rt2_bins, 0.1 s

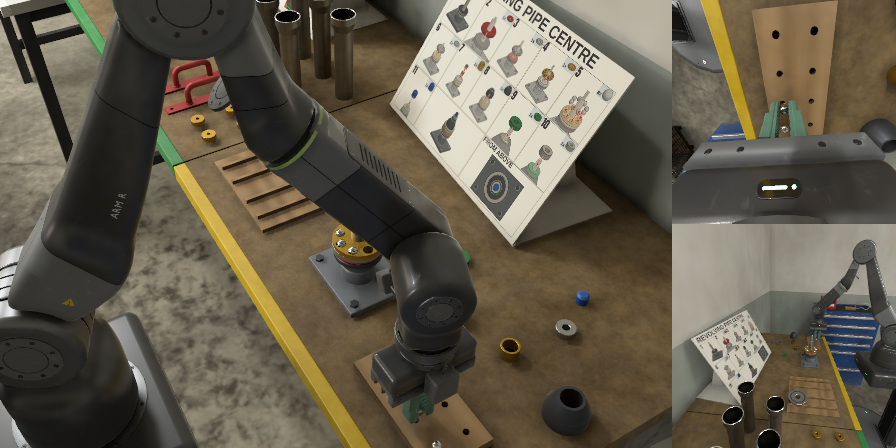R 419 -223 43, 0 1 -100, 100 1 0, 12. Base. Camera 114 -599 809, 34 64 -69, 87 -48 -2

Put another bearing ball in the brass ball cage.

0 129 133 135 128 128 128 236 128 128 128
